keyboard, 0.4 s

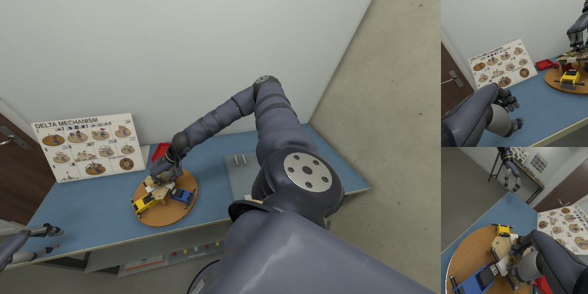R -225 535 321, 0 100 -1, -99 0 -16, 12, tips 15 33 125, 23 60 125, 6 59 125, -10 43 56, -22 42 51. L -545 560 120, 27 88 38, 19 34 -92, 20, tips 15 -30 124, 21 -64 126, 4 -64 125, -12 -65 122, -27 -67 110. Base. Head -55 46. Camera 661, 0 72 70, 100 0 0

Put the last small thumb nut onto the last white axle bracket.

R> a1 e33 x12 L> x1
